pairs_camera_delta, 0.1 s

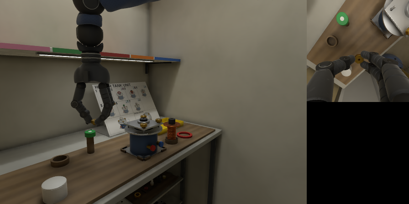R -195 52 595, -1 99 17, 100 1 -4, 13, tips 0 -18 176, 15 17 178, -15 17 178. Base. Camera 344, 1 -99 -17

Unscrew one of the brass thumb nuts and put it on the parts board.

position x=-14 y=+31 z=-15 rotation rx=-0.2 ry=+21.9 rz=+3.8 grip=-13 thumb thumb_x=+0 thumb_y=+18 thumb_z=-8 index index_x=+0 index_y=-12 index_z=-5 middle middle_x=+0 middle_y=-13 middle_z=-5 | base forward=+0 left=+0 turn_left=+0.0
